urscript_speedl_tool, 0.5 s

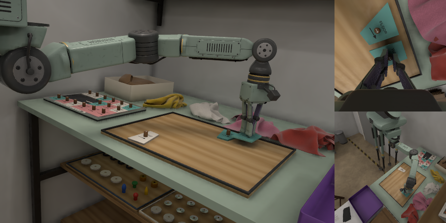R 287 264 845, 0 100 0, 91 0 41, 11. Base. Camera 319, 3 26 96, 100 -9 0

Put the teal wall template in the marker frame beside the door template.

speedl(in_tool([0.183, -0.135, -0.049, 0.01, 0.00, -0.01]), a=5)
rq_move(238)
set_base([0.000, 0.000, 0.000])
